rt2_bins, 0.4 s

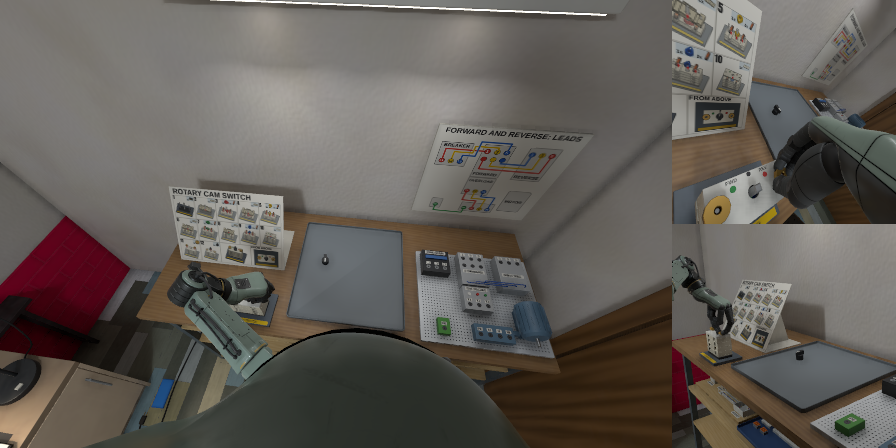R 399 338 108, 0 0 -100, 65 -76 0, 6, tips 19 45 148, 30 70 149, 8 70 148, -13 51 67. Base. Camera 102 17 952, 60 13 -79, 21 -98 0

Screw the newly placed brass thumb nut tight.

0 128 128 128 128 128 128 236 124 101 140 130 140 132 129 139 132 128 127 128 128 128 128
